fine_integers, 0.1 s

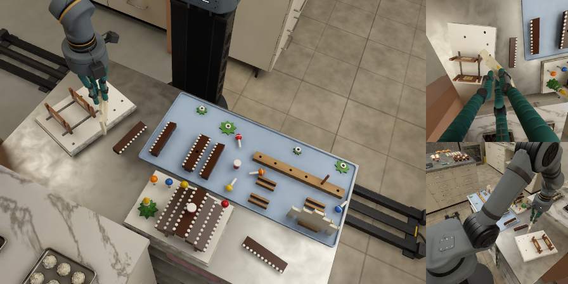R 593 -16 188, 0 1 -100, -49 87 1, 15. Base. Camera 1071 474 1008, -50 -15 -85, -40 91 8
59286,-1643,18785,-8025,30366,97,1452,0,0,0

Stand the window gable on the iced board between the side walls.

59098,-4946,18842,-5610,30901,92,938,1,28,-1
